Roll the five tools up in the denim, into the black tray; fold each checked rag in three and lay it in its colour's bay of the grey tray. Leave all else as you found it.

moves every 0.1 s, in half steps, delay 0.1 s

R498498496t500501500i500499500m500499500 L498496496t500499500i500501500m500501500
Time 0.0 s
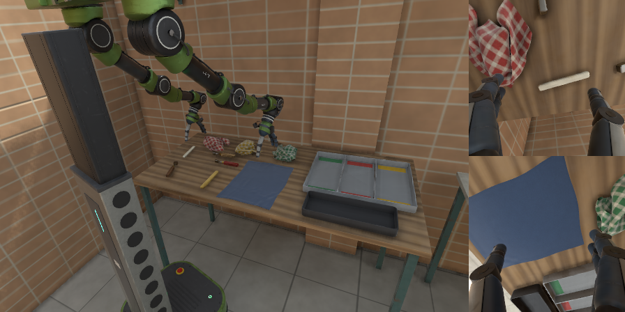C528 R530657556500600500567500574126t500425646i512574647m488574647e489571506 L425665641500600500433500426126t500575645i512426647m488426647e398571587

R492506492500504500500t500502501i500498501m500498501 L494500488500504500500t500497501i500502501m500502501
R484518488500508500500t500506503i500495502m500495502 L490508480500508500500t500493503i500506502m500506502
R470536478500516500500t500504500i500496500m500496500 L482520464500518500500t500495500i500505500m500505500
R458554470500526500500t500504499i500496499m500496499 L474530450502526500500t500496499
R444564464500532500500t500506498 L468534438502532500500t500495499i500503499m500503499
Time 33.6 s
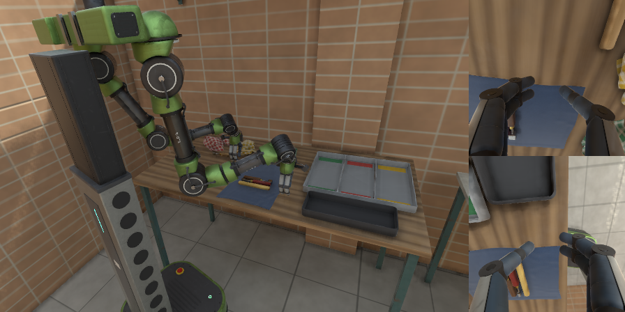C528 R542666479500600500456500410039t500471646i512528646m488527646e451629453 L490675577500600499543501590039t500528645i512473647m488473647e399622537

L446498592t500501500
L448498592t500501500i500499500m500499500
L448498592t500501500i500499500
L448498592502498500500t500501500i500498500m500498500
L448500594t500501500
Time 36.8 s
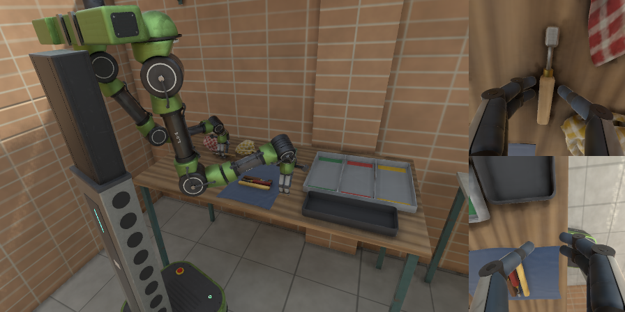C528 R542666479500600500456500410039t500471646i512528646m488527646e451629453 L471689615500600500542500591032t500525645i512476647m488475647e394621549

Lt500495500m500506500
Lt500495500i500506500m500506500
Lt500495500i500506500m500506500
Lt500495500i500506500m500506500
Lt500499500i500501500m500501500
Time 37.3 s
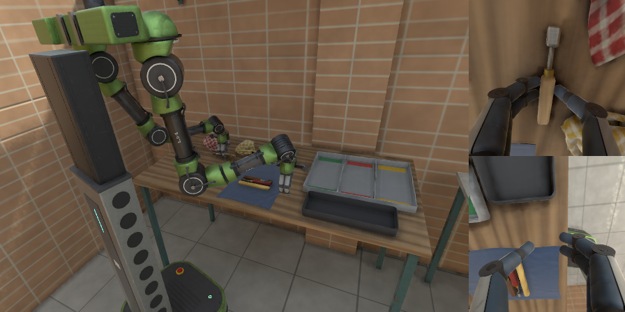C528 R542666479500600500456500410039t500471646i512528646m488527646e451629453 L471689615500600500542500591019t500519646i512482647m488482647e394621549

Lt500494498i500505498m500505498
Lt500489495i500509496m500509496
Lt500485493i500512495m500512495
hold
Li500512496m500512496
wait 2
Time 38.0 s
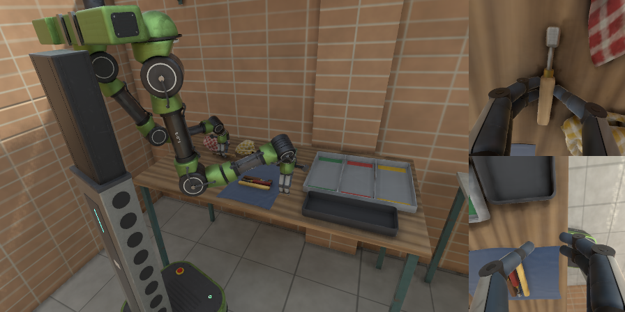C528 R542666479500600500456500410039t500471646i512528646m488527646e451629453 L471690615500600500542500591017t500517644i512483646m488483646e394621549

L498482498
L498464496
L502436488500502500500
L506420478
L516422458
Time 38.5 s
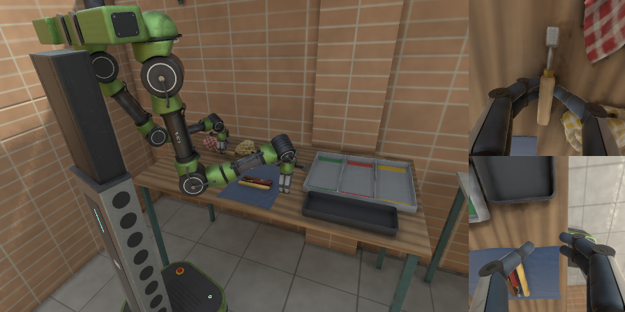C528 R542666479500600500456500410039t500471646i512528646m488527646e451629453 L472684614500600500542500591017t500517644i512483647m488483647e393622548

L528440438
L540464422
L546482414
L550492410
L550496408
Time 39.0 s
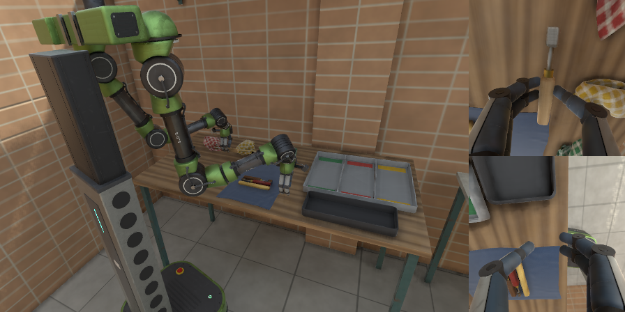C528 R542666479500600500456500410039t500471646i512528646m488527646e451629453 L478674601500600500543500590017t500517644i512483647m488483647e394622544

L550498406
L548498406498502500500
L548498406
L548498404
L550500404
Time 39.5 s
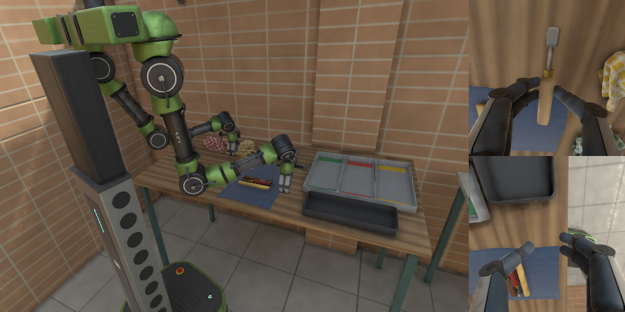C528 R542666479500600500456500410039t500471646i512528646m488527646e451629453 L489674582500600500543500590017t500517644i512483647m488483647e398622539

L550500406
L550500406
L550500406
L550498406
L548500406
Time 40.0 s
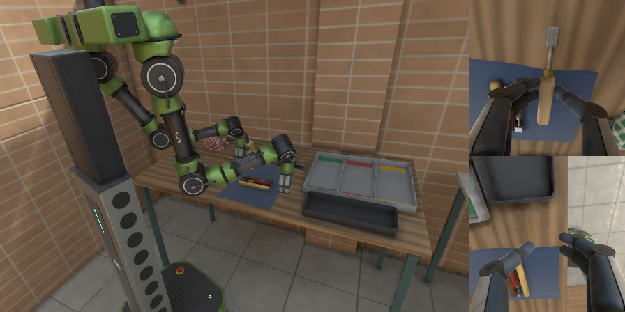C528 R543666479500600500456500410039t500471646i512528646m488527646e451629453 L499675563500600500544501590017t500517644i512483647m488483647e405619534

L548498406
L548498406500502500500
L550496408
L548496410
L542504420
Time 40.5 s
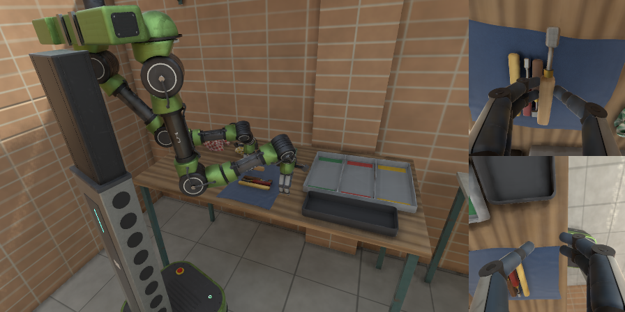C528 R542666479500600500456500410039t500471646i512528646m488527646e451629453 L510675545499600500544500590017t500517644i512483647m488483647e414614528

L534512434t500487496i500513495m500513495
L520522456
L508526474
L500520490
hold
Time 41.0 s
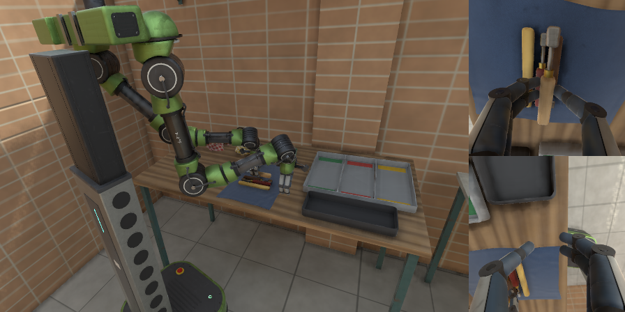C528 R543666479500600500456500410039t500471646i512528646m488527646e451629453 L515678534499600500544500590017t500517645i512483646m488483646e422608523

hold
hold
hold
L496506500
L498514502500500498500
L498520502
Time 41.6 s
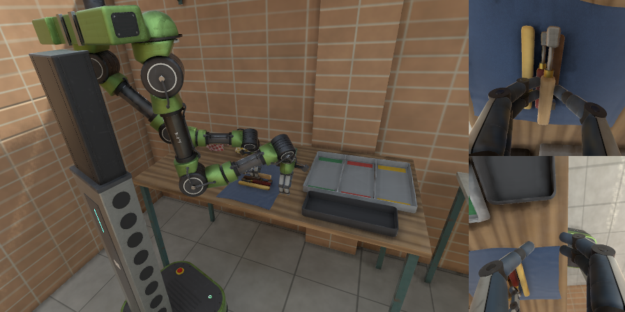C528 R542666479500600500456500410039t500471646i512528646m488527646e451629453 L515680534499600500544501590017t500517645i512483646m488483646e423608523

L498522502
L498522502
L498518502
hold
hold
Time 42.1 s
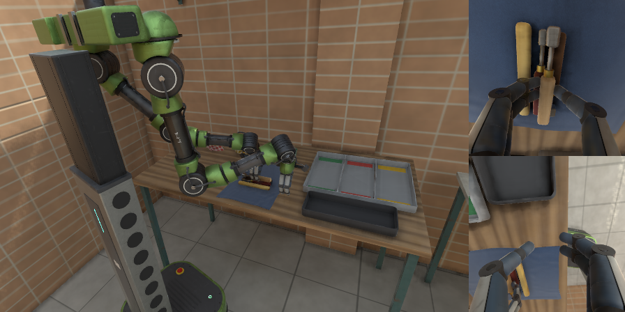C528 R543666479500600500456500410039t500471646i512528646m488527646e451629453 L516684535500600500544500590017t500517645i512483646m488483646e424607523

hold
hold
hold
Lt500487495i500512496m500512496
Lt500494498i500506498m500506498
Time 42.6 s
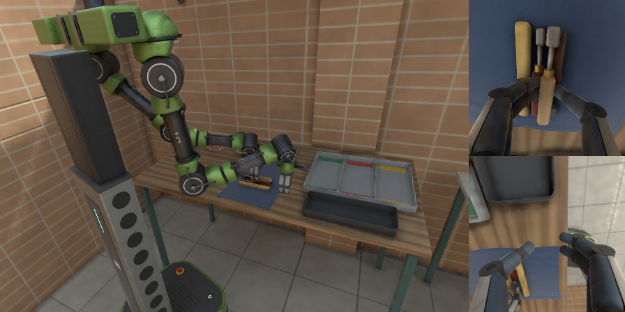C528 R542666479500600500456500410039t500471646i512528646m488527646e451629453 L516685535500600500544500590017t500517645i512484646m488483646e424607523

Lt500501500i500499500m500499500
Lt500502500i500498500m500498500
Lt500503500i500497500m500497500
Lt500503500i500496500m500496500
Lt500505500i500494500m500495500
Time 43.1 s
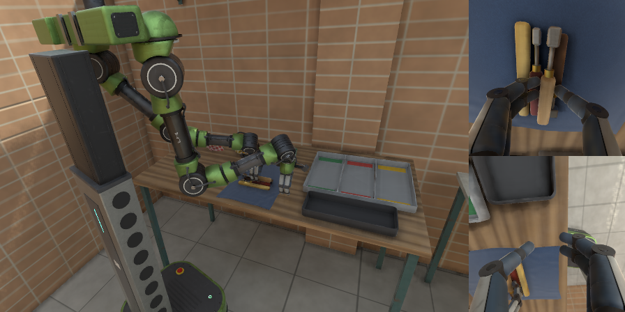C528 R542666479500600500456500410039t500471646i512528646m488527646e451629453 L516685535500600500544500590022t500520645i512481646m488481646e424607523

Lt500506500i500494500m500494500
Li500494500m500495500
Lt500504500m500496500
hold
Lt500502501i500498501
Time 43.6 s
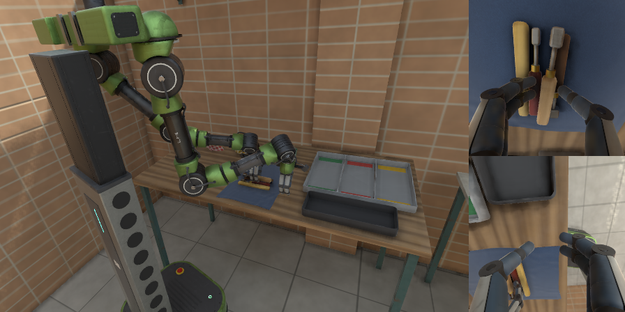C528 R542666479500600500456500410039t500471646i512528646m488527646e451629453 L516685535500600500544500590034t500526645i512475646m488475646e424607523

Lt500500501i500499501m500499501
Lt500498501
Lt500498500i500500501m500501501
Lt500498499i500501500m500502500
Lt500498499
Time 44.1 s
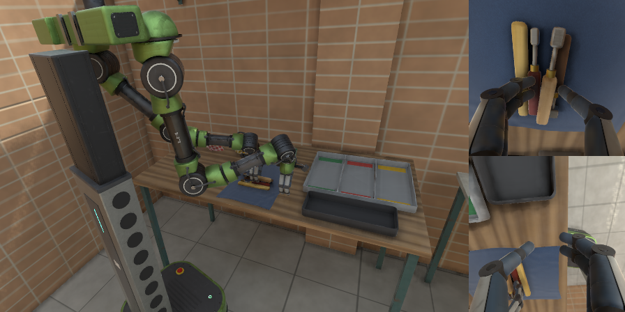C528 R542666479500600500456500410039t500471646i512528646m488527646e451629453 L516684535500600500544500590035t500526646i512474647m488474647e424607523

Li500502500m500502499
Lm500502500
Li500502500m500502500
Lm500501500
Lt500501500m500499500
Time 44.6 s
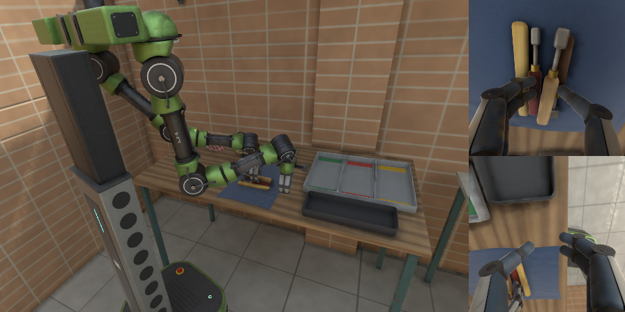C528 R542666479500600500456500410039t500471646i512528646m488527646e451629453 L516685535500600500544500590032t500525645i512475647m488476647e424606523

L496490502m500499500
L496474504
L490452510500498500500t500501500i500501500m500499500
L480430518500494500500i500499500
L462432534500488500500t500501500i500498500m500499500
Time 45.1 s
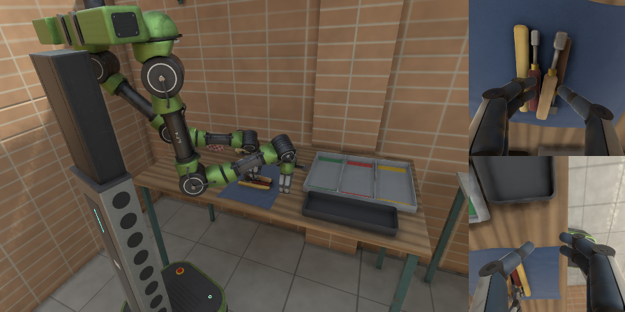C528 R543666479500600500456500410039t500471646i512528646m488527646e451629453 L515680535500600500544500590033t500526645i512476647m488476647e423608523

L442450550500478500500
L426472562500472500500t500501500m500499500
L420488568500468500500m500499500
L420496572500466500500t500501500i500499500m500499500
L420500572500464500500m500499500
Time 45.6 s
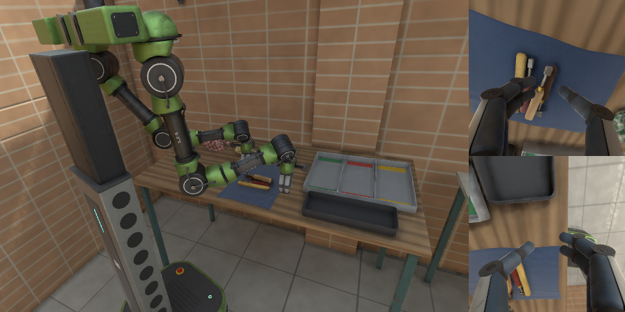C528 R542666479500600500456500410039t500471646i512528646m488527646e451629453 L503672546501600499529500596036t500527645i512474647m488474647e412615527

L420500574500464500500t500501500i500499500m500499500
L420500574500464502500
L420500574502466502500t500501500i500499500m500499500
L422502574502466502500
L420502574500466500500t500501500m500499500
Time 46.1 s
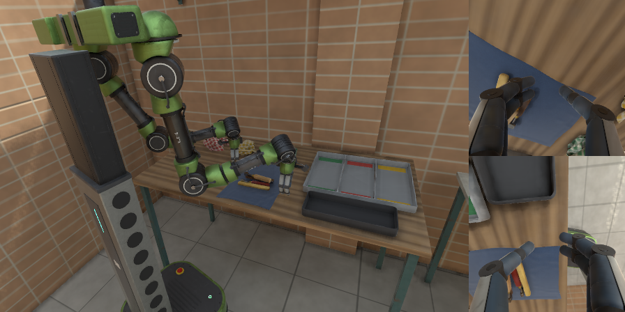C528 R542666479500600500456500410039t500471646i512528646m488527646e451629453 L488673561501600500505500600038t500528645i512473647m488473647e402621531

L420500574500464500500i500499500
L420500572500464500500m500499500
L420502572500464502500
L420502572500466500500t500501500i500499500m500499500
L420502574500466500500
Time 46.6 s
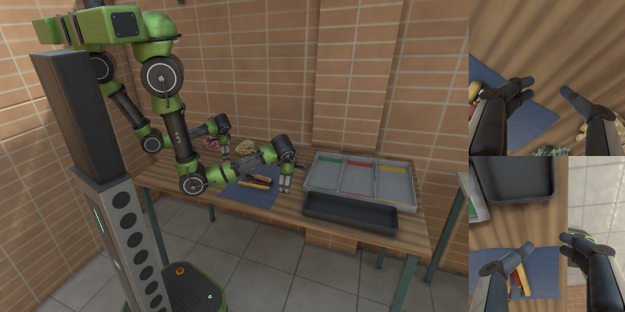C528 R542666479500600500456500410039t500471646i512528646m488527646e451629453 L473673575501600499481501598040t500529645i512472647m488472647e393624535

L420502572500466500500m500499500
L418500572500464502500
L418500572502464502500t500501500i500499500m500499500
L418500574502464502500
L418502572502466500500t500501500i500499500m500499500
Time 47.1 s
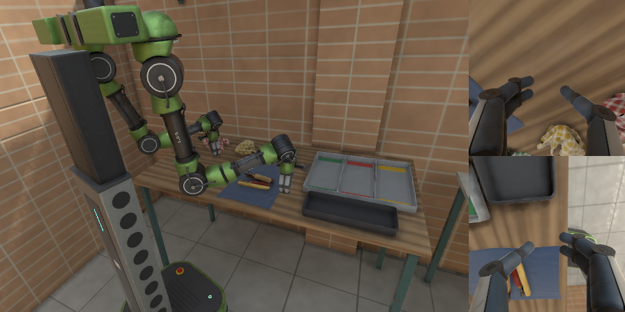C528 R542666479500600500456500410039t500471646i512528646m488527646e452629453 L457673590501600499458501591042t500530645i512471647m488471647e387626538

L418502572500466500500
L418502572500466500500t500501500i500499500m500499500
L420502572500464500500
L420502574500464500500t500501500i500499500m500499500
L420502574500464502500
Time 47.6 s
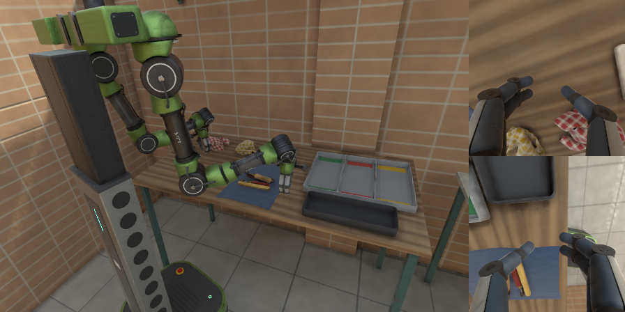C528 R542666479500600500456500410039t500471646i512528646m488527646e452629453 L441674605501600500437501578044t500531645i512470647m488470647e382627540

L420502574500466502500t500501500i500499500m500499500
L418502574502466502500
L418502574502466500500t500501500i500499500m500499500
L418502574502464500500
L422506574500464500500t500501500i500499500m500499500
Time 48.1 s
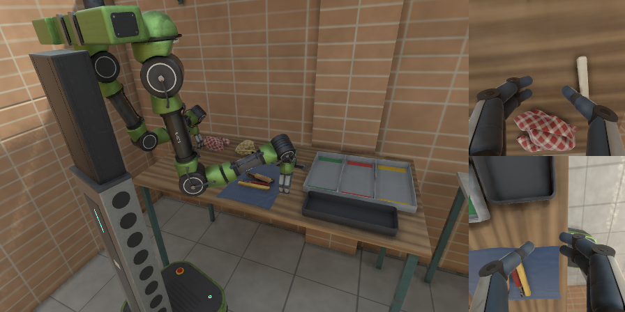C528 R542666479500600500456500410039t500471646i512528646m488527646e452629453 L425675620501600500420501561046t500532645i512469647m488469647e380626545

L426514574500462500500
L440526568500466502500
L458536560502468502500
L476540546502476500500
L488536534500480500500
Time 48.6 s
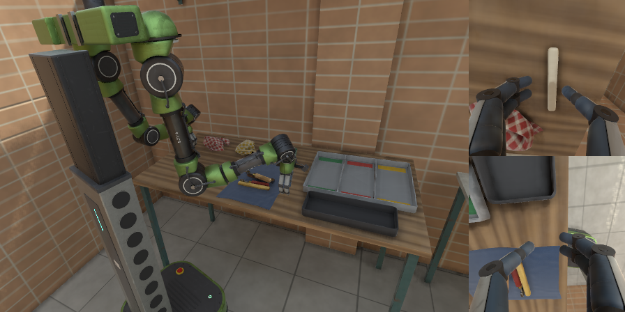C528 R542666480500600500456500410039t500471646i512528646m488527646e451629453 L413679633501600500408501540047t500533645i512469647m488469647e381624554

L494526522
hold
hold
hold
hold
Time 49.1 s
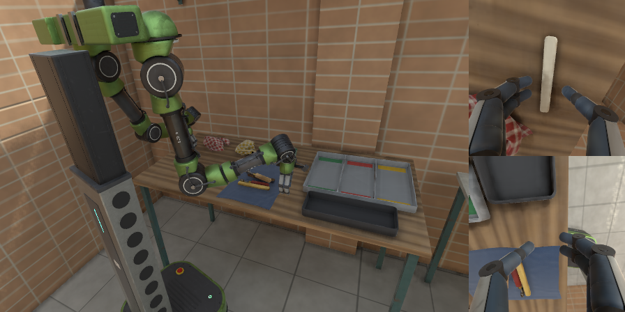C528 R542666480500600500456500410039t500471646i512528646m488527646e451629453 L412684637501600500406501534047t500533645i512469647m488469647e382622559

hold
hold
L500500498
hold
L500500498
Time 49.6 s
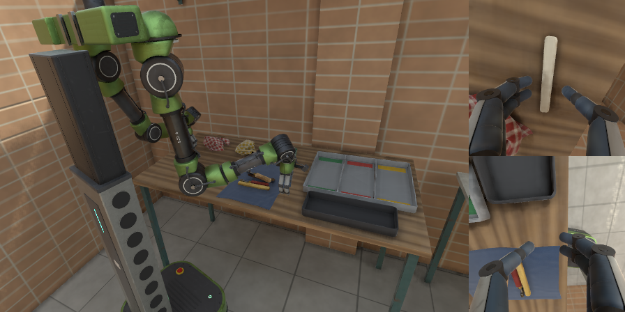C528 R542666479500600500456500410039t500471646i512528646m488527646e451629453 L412684637501600500406501534047t500533645i512469647m488469647e382622559

hold
hold
hold
hold
hold
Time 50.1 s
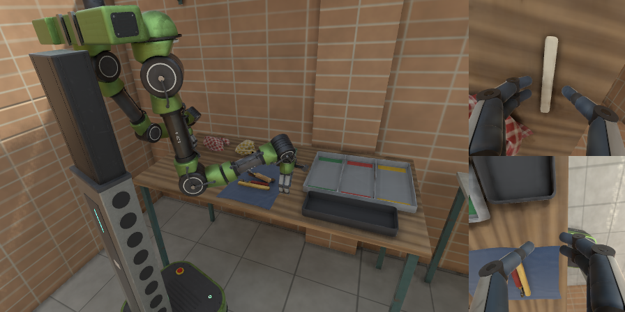C528 R542666479500600500456500410039t500471646i512528646m488527646e451629453 L413684637501600500406501534047t500533645i512469647m488469647e382622559

hold
hold
hold
hold
hold
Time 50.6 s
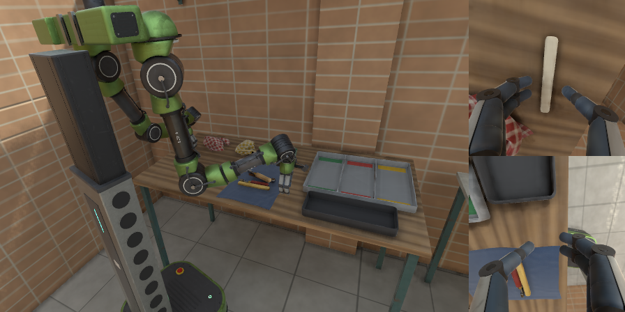C528 R542666479500600500456500410039t500471646i512528646m488527646e451629453 L413684637501600500406501534047t500533645i512469647m488469647e382622559

hold
hold
hold
hold
hold
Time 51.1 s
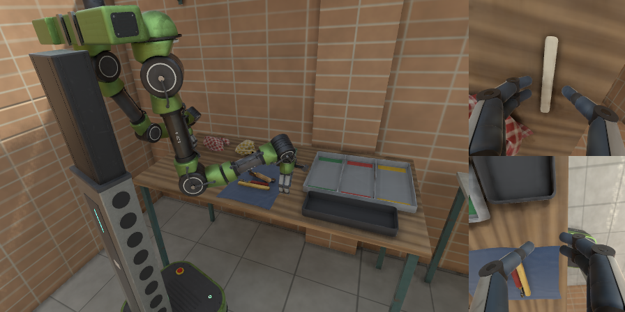C528 R542666479500600500456500410039t500471646i512528646m488527646e451629453 L413684637501600500406501534047t500533645i512469647m488469647e382622559

hold
hold
hold
hold
hold
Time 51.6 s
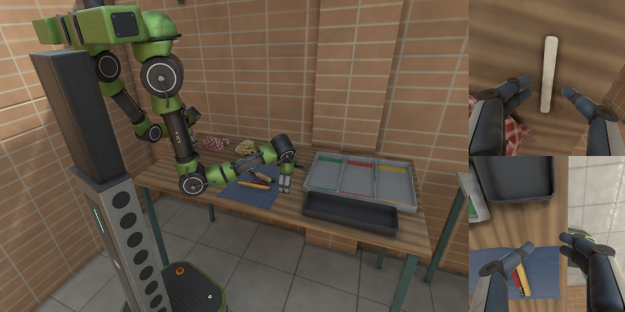C528 R542666479500600500456500410039t500471646i512528646m488527646e451629453 L413684637501600500406501534047t500533645i512469647m488469647e382622559

hold
hold
hold
hold
hold
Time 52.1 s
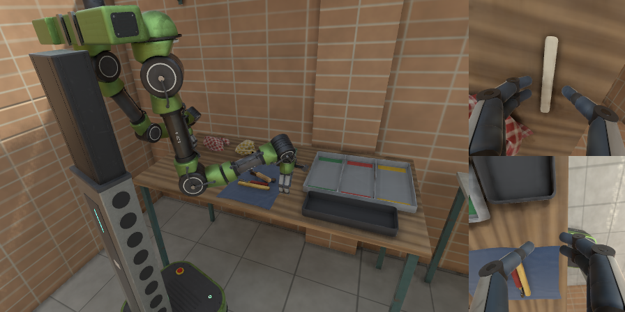C528 R542666479500600500456500410039t500471646i512528646m488527646e451629453 L413684637501600500406501534047t500533645i512469647m488469647e382622559

hold
hold
hold
hold
hold
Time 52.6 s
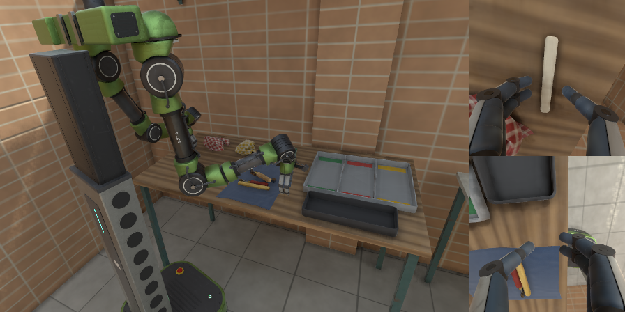C528 R542666479500600500456500410039t500471646i512528646m488527646e451629453 L413684637501600500406501534047t500533645i512469647m488469647e382622559

hold
hold
hold
hold
hold
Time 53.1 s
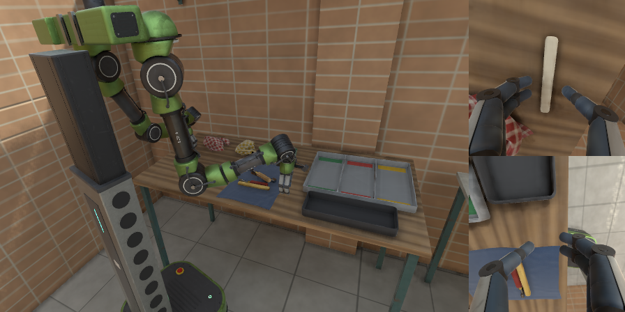C528 R542666479500600500456500410039t500471646i512528646m488527646e451629453 L413684637501600500406501534047t500533645i512469647m488469647e382622559

hold
hold
hold
hold
hold
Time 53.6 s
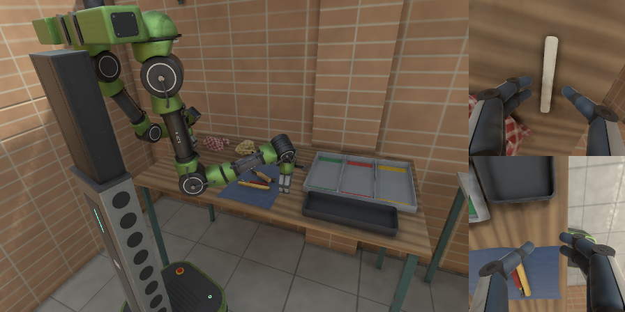C528 R542666479500600500456500410039t500471646i512528646m488527646e451629453 L413684637501600500406501534047t500533645i512469647m488469647e382622559

hold
hold
hold
hold
hold
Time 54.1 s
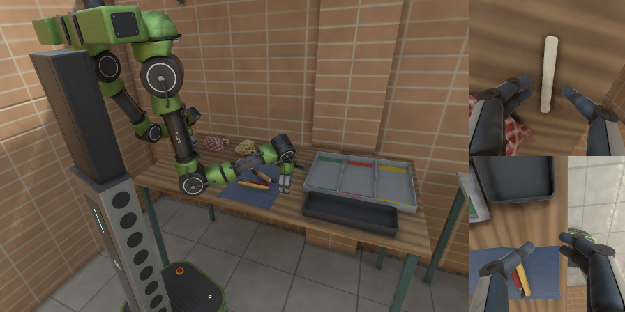C528 R542666479500600500456500410039t500471646i512528646m488527646e451629453 L413684637501600500406501534047t500533645i512469647m488469647e382622559

hold
hold
hold
hold
hold
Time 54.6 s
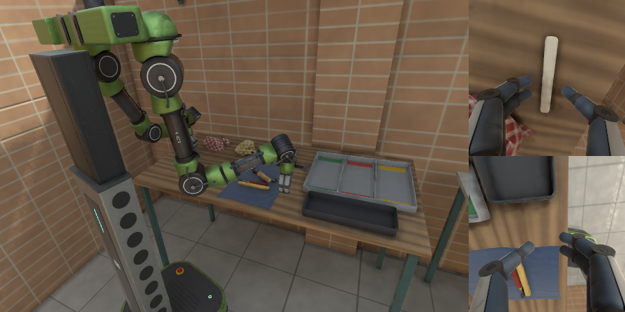C528 R542666479500600500456500410039t500471646i512528646m488527646e451629453 L413684637501600500406501534047t500533645i512469647m488469647e382622559

hold
hold
hold
hold
hold
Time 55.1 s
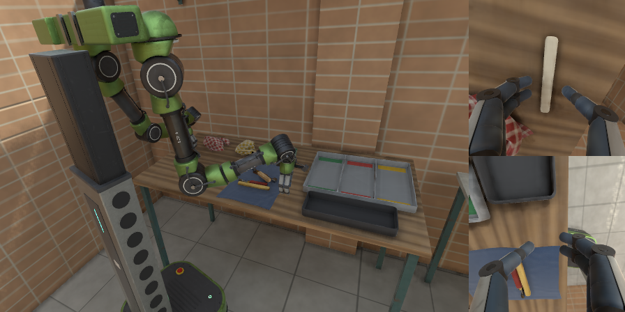C528 R542666479500600500456500410039t500471646i512528646m488527646e451629453 L413684637501600500406501534047t500533645i512469647m488469647e382622559

hold
hold
hold
hold
hold
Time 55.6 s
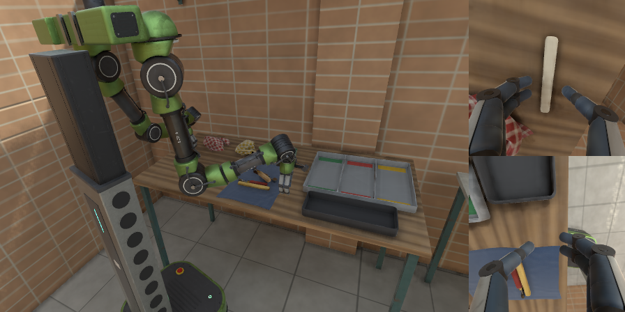C528 R542666479500600500456500410039t500471646i512528646m488527646e451629453 L413684637501600500406501534047t500533645i512469647m488469647e382622559

hold
hold
hold
hold
hold
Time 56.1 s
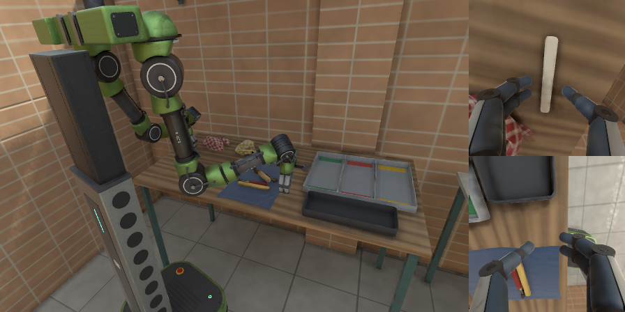C528 R542666479500600500456500410039t500471646i512528646m488527646e451629453 L413684637501600500406501534047t500533645i512469647m488469647e382622559

hold
hold
hold
hold
hold
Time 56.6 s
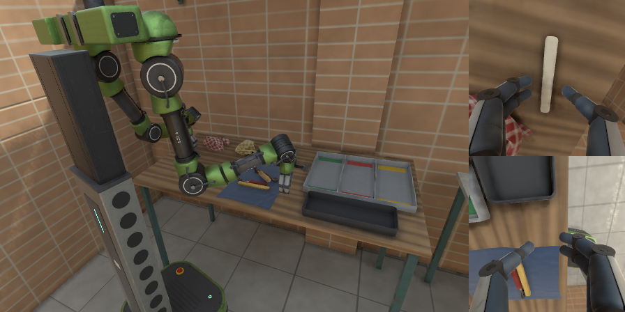C528 R542666479500600500456500410039t500471646i512528646m488527646e451629453 L413684637501600500406501534047t500533645i512469647m488469647e382622559

hold
hold
hold
hold
hold
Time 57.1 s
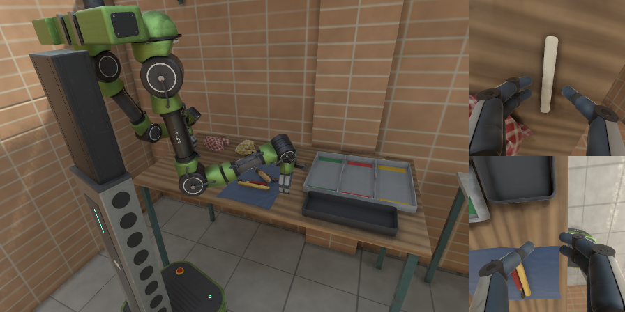C528 R542666479500600500456500410039t500471646i512528646m488527646e451629453 L413684637501600500406501534047t500533645i512469647m488469647e382622559

hold
hold
hold
hold
hold
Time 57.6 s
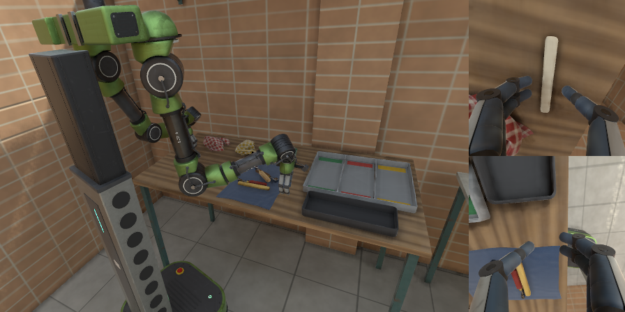C528 R542666479500600500456500410039t500471646i512528646m488527646e451629453 L413684637501600500406501534047t500533645i512469647m488469647e382622559

hold
hold
hold
hold
hold
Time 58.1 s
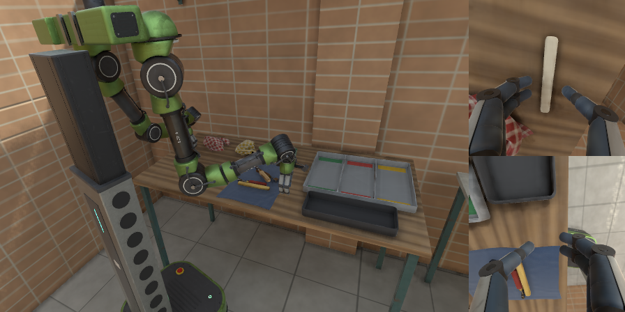C528 R542666479500600500456500410039t500471646i512528646m488527646e451629453 L413684637501600500406501534047t500533645i512469647m488469647e382622559

hold
hold
L498506498502498500500
L498516498
L498524496
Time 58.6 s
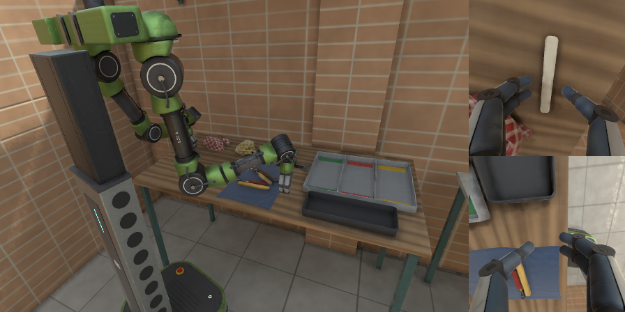C528 R542666479500600500456500410039t500471646i512528646m488527646e451629453 L412684637501600500406501533047t500533645i512469647m488469647e382622558

L498528496
L498526498500498500500
L498522498
hold
hold
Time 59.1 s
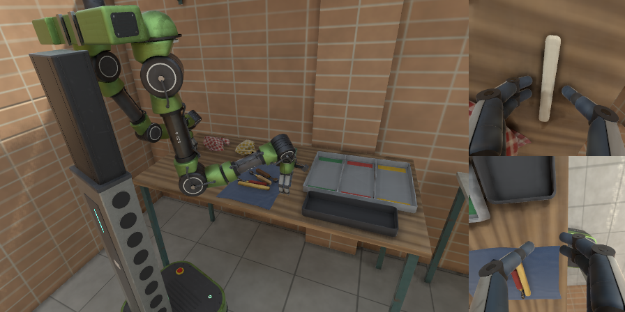C528 R542666479500600500456500410039t500471646i512528646m488527646e451629453 L412689637500600500405500532047t500533645i512469647m488469647e383622559

hold
Li500499500m500499500
hold
hold
Lt500495500i500505500m500505500
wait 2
Lt500495500i500505500m500505500
